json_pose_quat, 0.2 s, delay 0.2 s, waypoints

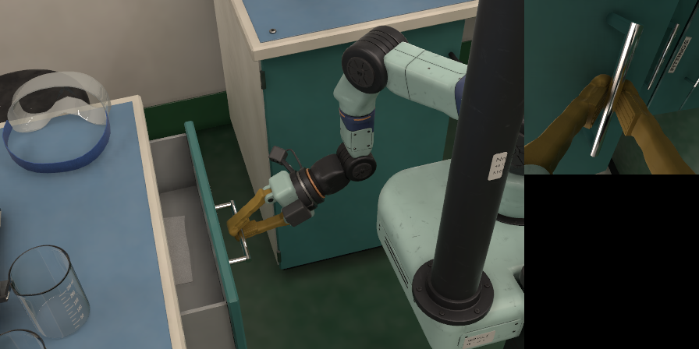R 265 340 53, 0 90 -44, 0 -44 -90, 2. Camera -449 408 889, 70 -11 -71, -23 -97 -7
{"arm": {"position": [0.265, 0.340, 0.053], "rotation": [0.529, -0.849, 0.000, 0.000], "gripper": 0.002}}

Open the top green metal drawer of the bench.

{"arm": {"position": [0.266, 0.329, 0.054], "rotation": [0.531, -0.848, 0.001, -0.002], "gripper": 0.000}}
